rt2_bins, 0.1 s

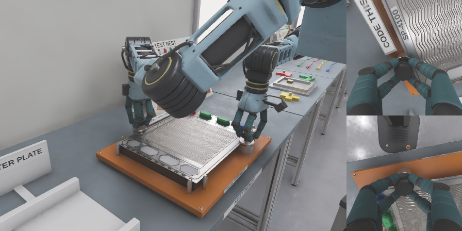R 220 84 87, 0 0 -100, -8 100 0, 15, tips 19 -15 129, 19 15 129, -19 15 129, -19 -15 130. L 465 305 86, 0 0 -100, -99 16 0, 16, tips 19 15 130, 19 -17 130, -19 -14 130, -19 13 130. Base. Camera -183 688 449, 71 -57 -41, -61 -79 4

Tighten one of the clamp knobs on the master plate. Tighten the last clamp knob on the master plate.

0 128 128 128 128 128 89 254 128 128 128 128 128 128 128 128 128 128 128 128 128 128 128 128 128 89 252 128 128 128 128 128 128 128 128 128 128 128 128 128 128 128
